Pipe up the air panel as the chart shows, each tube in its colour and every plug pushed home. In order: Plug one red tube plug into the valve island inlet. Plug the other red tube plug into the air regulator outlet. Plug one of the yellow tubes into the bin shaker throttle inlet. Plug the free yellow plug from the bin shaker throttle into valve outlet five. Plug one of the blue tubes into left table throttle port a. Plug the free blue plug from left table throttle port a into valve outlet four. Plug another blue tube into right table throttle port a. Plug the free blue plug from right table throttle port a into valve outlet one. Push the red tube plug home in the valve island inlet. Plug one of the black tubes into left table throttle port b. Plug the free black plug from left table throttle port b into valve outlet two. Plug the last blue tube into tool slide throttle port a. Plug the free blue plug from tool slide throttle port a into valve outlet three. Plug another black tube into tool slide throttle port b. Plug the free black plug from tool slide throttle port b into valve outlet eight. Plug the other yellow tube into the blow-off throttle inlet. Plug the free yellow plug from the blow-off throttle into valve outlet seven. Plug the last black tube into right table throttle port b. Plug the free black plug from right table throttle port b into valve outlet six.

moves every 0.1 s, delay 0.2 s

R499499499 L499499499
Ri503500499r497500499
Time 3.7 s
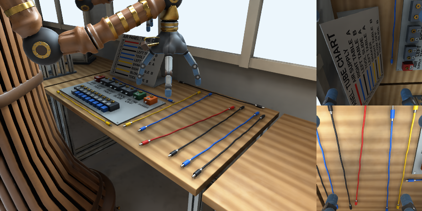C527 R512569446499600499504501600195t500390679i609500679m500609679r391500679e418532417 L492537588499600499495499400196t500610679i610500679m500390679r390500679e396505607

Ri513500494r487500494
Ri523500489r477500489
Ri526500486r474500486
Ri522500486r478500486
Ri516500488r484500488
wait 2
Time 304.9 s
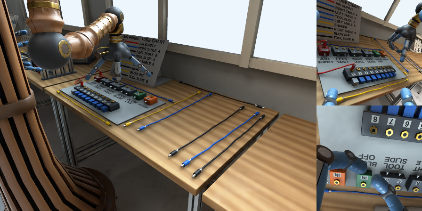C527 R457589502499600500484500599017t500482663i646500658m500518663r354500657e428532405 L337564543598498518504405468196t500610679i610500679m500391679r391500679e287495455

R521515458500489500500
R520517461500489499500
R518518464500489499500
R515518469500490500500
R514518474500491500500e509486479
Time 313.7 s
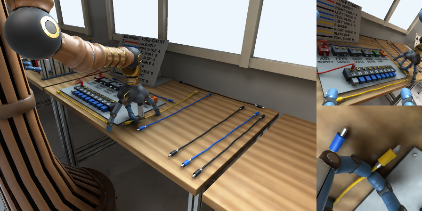C527 R477622464500600499445501583000t500491664i622499673m500510664r378500674e436517376 L337564543598498518504405468196t500610679i610500679m500391679r391500679e287495455

Rt500499497i511501494m500499497r491500495
Rt500493498i515501491m501505498r486501492
Rt500492499i519500487m501507499r482501488
Rt500492500i516500488m500508500r485501489
Rt500496501i510500492m500505501r487500489
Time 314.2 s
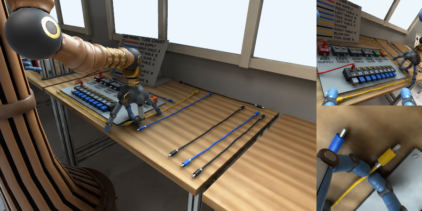C527 R477624464500600499445501583005t500487662i633500667m500512662r367500668e436517376 L337564543598498518504405468196t500610679i610500679m500391679r391500679e287495455

Rt500499500r494500494
Rm500502502r498500498
Rm500502502
hold
hold
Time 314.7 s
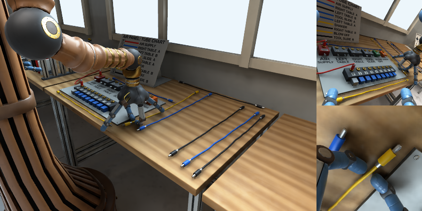C527 R477624464500600499445501583016t500482663i646500657m500517662r354500657e436517376 L337564543598498518504405468196t500610679i610500679m500391679r391500679e287495455

Rm500503502
R501501502
R502501502
R502501502
R502501502
R502501503m499503502
R502501502
R502501502m498503503
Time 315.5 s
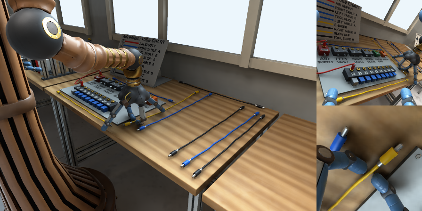C527 R478624464500600500445500583016t500482663i646500657m501517662r354500657e436518377 L337564543598498518504405468196t500610679i610500679m500391679r391500679e287495455

hold
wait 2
Rt500505500m499496500
Rm499495500
Rt500505500
R500501501t500505500m500495500
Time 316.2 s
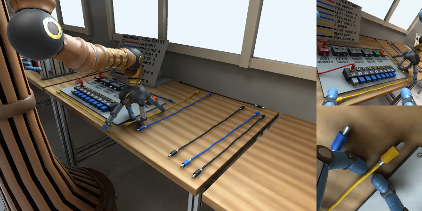C527 R479624464500600500445500583015t500483663i646500657m500517663r354500657e436518377 L337564543598498518504405468196t500610679i610500679m500391679r391500679e287495455

Rt500505500m500495500
Rt500505500m500495500
Rt500505500m500494500
Rt500506499m500493500
Rt500503497i499500501m500495496r501500501
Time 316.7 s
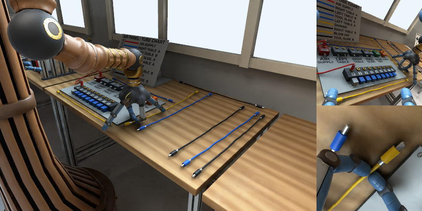C527 R478624465500600499445500583002t500490664i646500657m500511664r354500657e436518377 L337564543598498518504405468196t500610679i610500679m500391679r391500679e287495455

Rt500506495i493500506m500491493r507500506
Rt500507494m500491493
Ri492500506r508500506
Ri492500506r508500506
Rt500506496i492500506r508500506
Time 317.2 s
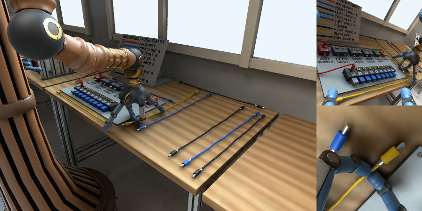C527 R478624465500600499445501583000t500491664i641500661m500510665r358500661e436518377 L337564543598498518504405468196t500610679i610500679m500391679r391500679e287495455

R500500500i492500505r508500505
R500499500i492500505r508500505
R501497501i492500505r508500505
R501494501i492500505r508500505
R500493501i492500505r508500505
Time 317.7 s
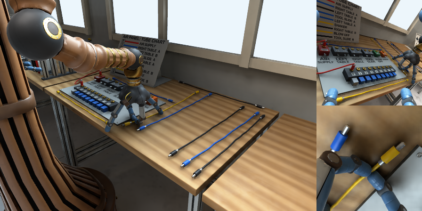C527 R478624465500600499445501583000t500491665i632500668m500510665r368500668e436518377 L337564543598498518504405468196t500610679i610500679m500391679r391500679e287495455

R500492501i493500504r506500503
R500491502r504500502
R500491501
R500490501
R500489501
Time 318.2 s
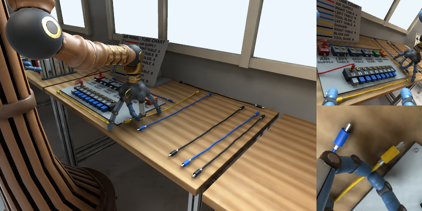C527 R479620465500600499445501583000t500491665i622500674m500510665r378500674e436517376 L337564543598498518504405468196t500610679i610500679m500391679r391500679e287495455

R500489501
R500488500
R500487500
R500486500
R500487501
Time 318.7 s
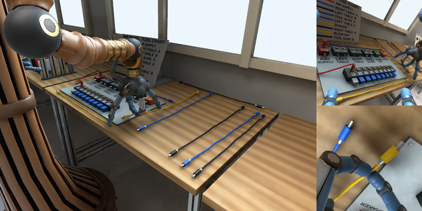C527 R479614465500600499445501583000t500491665i621500675m500510665r379500674e436516375 L337564543598498518504405468196t500610679i610500679m500391679r391500679e287495455

R500491501
R500495501
hold
R500499501
hold
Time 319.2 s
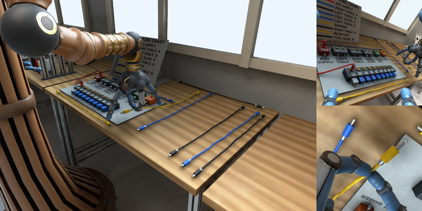C527 R479608465500600499445501583000t500491665i621500675m500510665r379500674e436515373 L337564543598498518504405468196t500610679i610500679m500391679r391500679e287495455

hold
hold
hold
hold
hold
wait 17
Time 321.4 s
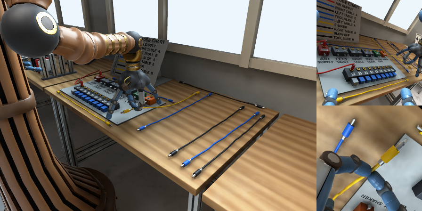C527 R479608465500600499445501583000t500491665i621500675m500510665r379500674e436515373 L337564543598498518504405468196t500610679i610500679m500391679r391500679e287495455

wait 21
Ri501500499
Ri500500499
Ri496500502
hold
Ri496500502
Ri496500502
hold
Ri497500501
hold
hold
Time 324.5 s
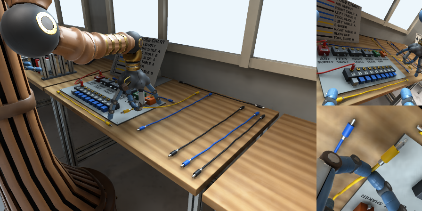C527 R479608465500600499445501583000t500491665i614500678m500510665r379500674e436515373 L337564543598498518504405468196t500610679i610500679m500391679r391500679e287495455

Ri498500501
Ri497500501
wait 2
Ri499500500
Ri499500500
Ri498500500
hold
Ri498500501
Ri497500501
hold
Ri499500500
Ri499500500
Ri499500500
hold
Ri499500500
Ri499500500
Ri498500500
hold
Ri498500500
Ri498500500
hold
Ri498500500
Ri498500500
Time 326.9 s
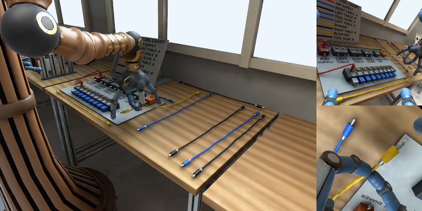C527 R479608465500600499445501583000t500491665i600500680m500510665r379500674e436515373 L337564543598498518504405468196t500610679i610500679m500391679r391500679e287495455

Ri498500500
Ri498500500
Ri498500500
Ri498500500
Ri498500500
Ri498500500
Ri498500500
Ri498500500
Ri498500500
Ri498500500
Ri498500500
Ri498500500
Ri498500500
Ri498500500
Ri498500500
Ri498500500
Ri498500500
Ri498500500
Ri498500500
Ri498500500
Ri498500500
Ri498500500
hold
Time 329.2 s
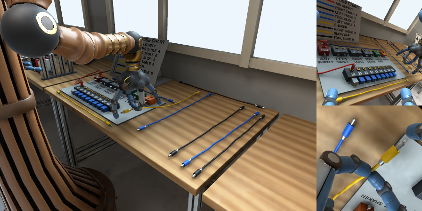C527 R479608465500600499445501583000t500491665i588500680m500510665r379500674e436515373 L337564543598498518504405468196t500610679i610500679m500391679r391500679e287495455

Ri498500500
hold
hold
Ri499500500
hold
Ri499500500
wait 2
Ri496500500
hold
Ri496500500
Ri496500500
Ri496500500
Ri496500500
Ri496500500
Ri496500500
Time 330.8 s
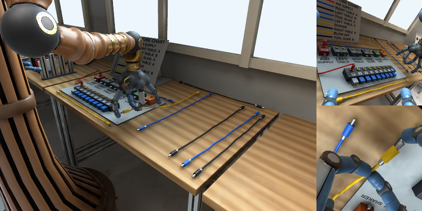C527 R479608465500600499445501583000t500491665i580500680m500510665r379500674e436515373 L337564543598498518504405468196t500610679i610500679m500391679r391500679e287495455

Ri496500500
Ri496500500
Ri496500500
Ri496500500
Ri496500500
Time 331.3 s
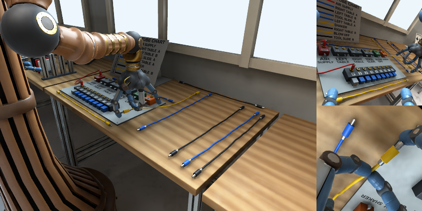C527 R479608465500600499445501583000t500491665i576500680m500510665r379500674e436515373 L337564543598498518504405468196t500610679i610500679m500391679r391500679e287495455

hold
Ri496501500
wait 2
Ri496500500
Ri496499500
hold
Ri496498500
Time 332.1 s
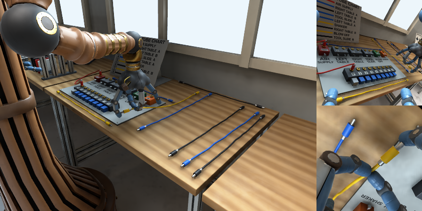C527 R479608465500600499445501583000t500491665i575501680m500510665r379500674e436515373 L337564543598498518504405468196t500610679i610500679m500391679r391500679e287495455

hold
hold
Ri496500500
Ri496502500
Ri504500500
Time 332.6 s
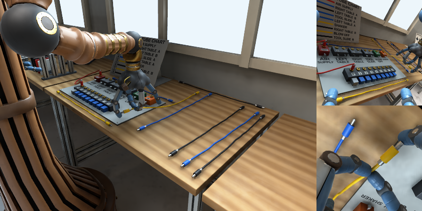C527 R479608465500600499445501583000t500491665i575499680m500510665r379500674e436515373 L337564543598498518504405468196t500610679i610500679m500391679r391500679e287495455

hold
Ri504498500
Ri504499500
Ri504500500
Ri504501500
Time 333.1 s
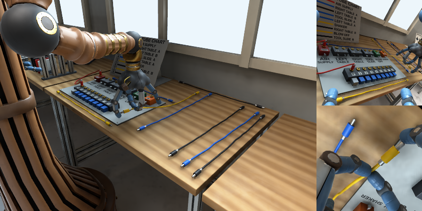C527 R479608465500600499445501583000t500491665i578499680m500510665r379500674e436515373 L337564543598498518504405468196t500610679i610500679m500391679r391500679e287495455

Ri504502500
Ri504501500
Ri504501500
Ri504500500
Ri504500499
Ri504500499
Ri504500499
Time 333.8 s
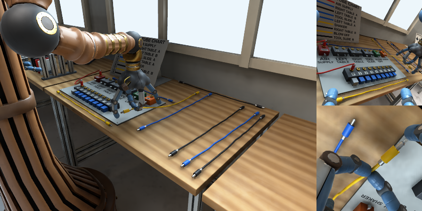C527 R479608465500600499445501583000t500491665i587500680m500510665r379500674e436515373 L337564543598498518504405468196t500610679i610500679m500391679r391500679e287495455

R500501501t500503497i544500488m500495497r476500484
R500506501t500505495i551500483m500492494r481500488
R500510501i536500489r492500495
R500514501i506500498
R500516502i493500505r508500506
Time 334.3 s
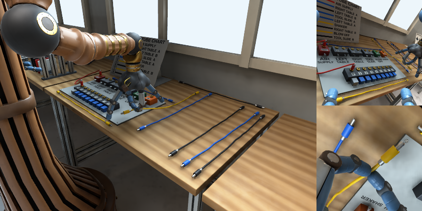C527 R479610465500600499445501583000t500491665i630500669m500510665r361500663e436515374 L337564543598498518504405468196t500610679i610500679m500391679r391500679e287495455

R500515501i492500505r508500505
R500513501i493500504r508500505
R500511500i494500503
R500510500i495500503r506500503
R500508500
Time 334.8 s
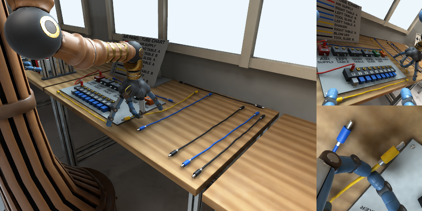C527 R479618465500600499445501583000t500491664i626500672m500509665r372500671e436517376 L337564543598498518504405468196t500610679i610500679m500391679r391500679e287495455

R500506501i498500501r505500502
R500504501
R500503501
hold
R500500500
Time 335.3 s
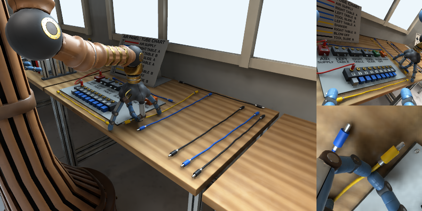C527 R479621465500600499445501583000t500491664i621500674m500509665r378500674e436518377 L337564543598498518504405468196t500610679i610500679m500391679r391500679e287495455

hold
hold
hold
hold
R500501501t500505496i501500500m500493495r500499501
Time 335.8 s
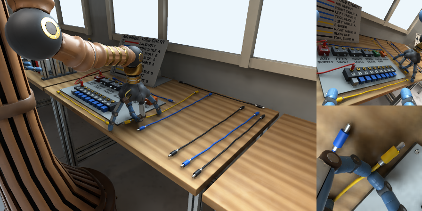C527 R479621465500600500445501583000t500491664i621500674m500509665r378501673e435518377 L337564543598498518504405468196t500610679i610500679m500391679r391500679e287495455

R500502501t500499497i508500495m500499496r493499496
R500502500t500491498i516500490m500508498r485499491
R501503500t500487499i516500489m500513499r481500487
Rt500488500i515500489m500513500r485500489
R500501502t500493500i511500492m500508500r489500491
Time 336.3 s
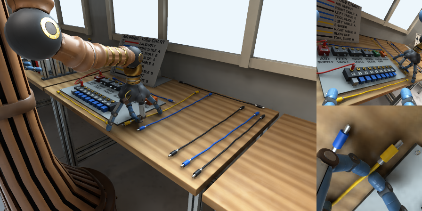C527 R479622464501600499445501583007t500486662i631500668m500513662r369500669e435518377 L337564543598498518504405468196t500610679i610500679m500391679r391500679e287495455

Rt500498500m500503500
Ri504500497
Ri501500499r498500499
hold
R499500500
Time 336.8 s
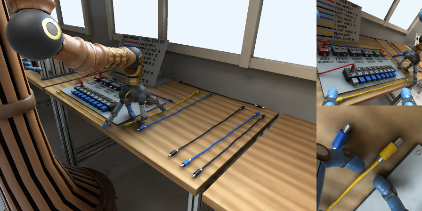C527 R479622465500600499445501583026t500477663i645500658m500523662r355500658e435518377 L337564543598498518504405468196t500610679i610500679m500391679r391500679e287495455

R496499497t500502499i501500499m500497499r502500502
R493498493t500501500i502500498m500499500r501500500e500493491
R489498491t500502499i502500498m500498499r501500501
R487498489t500500501i504500496m500500501r499500499
R487499490r496500496
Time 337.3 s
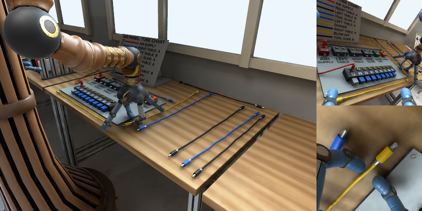C527 R476622463500600499445501583024t500478662i643500660m500521662r356500659e435517375 L337564543598498518504405468196t500610679i610500679m500391679r391500679e287495455

R489500491r497500497
R492502494
R493503496r497500497
R496503497
R499503499
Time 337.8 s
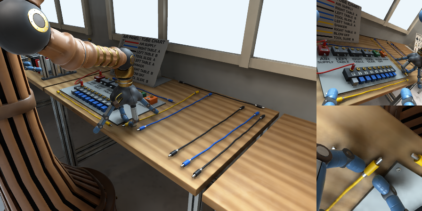C527 R470622458500600499445501583024t500478663i643500660m500521663r356500660e433513370 L337564543598498518504405468196t500610679i610500679m500391679r391500679e287495455

R500504501
R501503502
R501502501m500502501
hold
hold
Rt500506500i503500497m500497502r497500498
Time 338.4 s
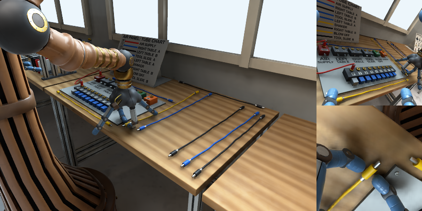C527 R470623457500600500445500583022t500478663i643500660m500520661r357500660e432513370 L337564543598498518504405468196t500610679i610500679m500391679r391500679e287495455

hold
Rt500506499
Rt500506499m500496501
Rt500505500m500496501
Rt500505500m500496501
Rt500500499m500499499
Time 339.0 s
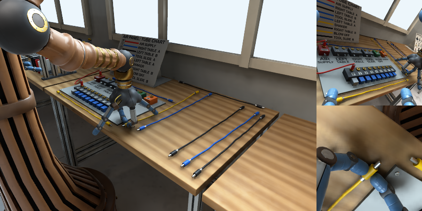C527 R470624457500600500445500583009t500486663i642500661m500515662r354500658e432513370 L337564543598498518504405468196t500610679i610500679m500391679r391500679e287495455

Rt500502497i501500499m500496496r505500504
Ri497500503r508500506
Rt500504498i494500505m500495497r508500506
Ri494500505r508500506
Ri494500504r507500505
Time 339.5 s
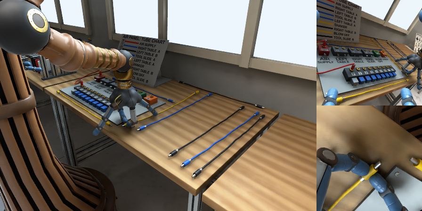C527 R470624457500600499445501583007t500487662i640500663m500514662r360500662e432513370 L337564543598498518504405468196t500610679i610500679m500391679r391500679e287495455

Ri496500503r507500505
R500500501i497500502r508500505
R500499501i496500503r507500505
R500496500i498500502r507500504
R500493500i498500501r507500504
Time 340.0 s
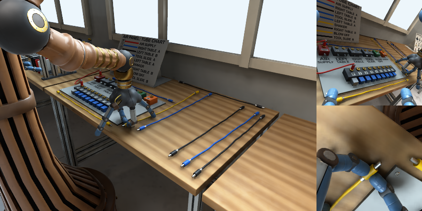C527 R470624457500600499445501583007t500488663i633500668m500514663r369500668e432513370 L337564543598498518504405468196t500610679i610500679m500391679r391500679e287495455

R500491501i501500499r507500504
R500490501
R500489501
R499489501
R499488501
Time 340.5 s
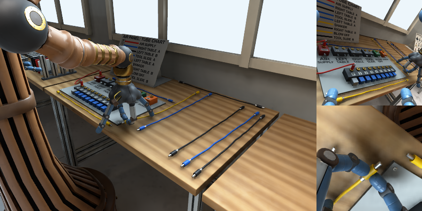C527 R470619457500600499445501583007t500488663i627500672m500514663r378500674e432512369 L337564543598498518504405468196t500610679i610500679m500391679r391500679e287495455

R500487501
R501487501
R500485501
R500484501
R501483501
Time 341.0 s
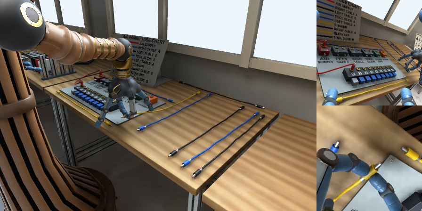C527 R470612457500600499445501583007t500488663i627500672m500514663r378500674e432510367 L337564543598498518504405468196t500610679i610500679m500391679r391500679e287495455

R501484501
R500488502
R500493502
hold
hold
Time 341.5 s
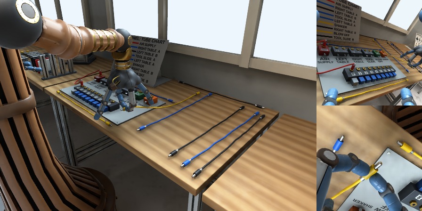C527 R470604458500600499445501583007t500488663i627500672m500514663r378500674e432509365 L337564543598498518504405468196t500610679i610500679m500391679r391500679e287495455

hold
Rt500506496i506500496m500490493r498500499
Rt500510492m500484488
Rt500512490i504500497m500481484r502500501
Ri500501500r504500502
Ri498500501r506500503
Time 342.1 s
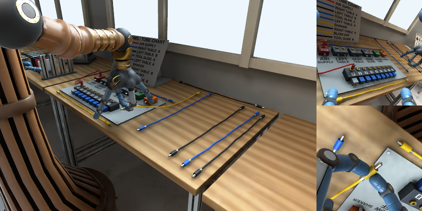C527 R470604458500600499445501583006t500488663i631500670m500514663r377500673e432509365 L337564543598498518504405468196t500610679i610500679m500391679r391500679e287495455

hold
Rr504500502
hold
hold
hold
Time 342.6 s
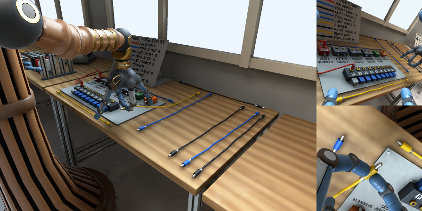C527 R470604458500600499445501583006t500488663i626500673m500514662r383500676e432509365 L337564543598498518504405468196t500610679i610500679m500391679r391500679e287495455

hold
R500506500t500510493i504500497m501484488
R500514500501500499500t500508494m501487490
R500520501502500498500t500506495m501489492
R500523501502500497500t500505496m501490493
R500522501501500497500m501491494
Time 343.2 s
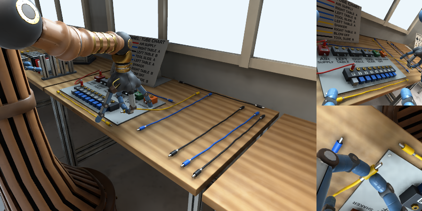C527 R470608457501600500445500583006t500488663i623500675m500514663r384500677e431509365 L337564543598498518504405468196t500610679i610500679m500391679r391500679e287495455

R499519501501500498500t500504497m501492495
R499515501502500498500m501493495
R499512500
R500510500t500503498
R500509501i507500496m501494496
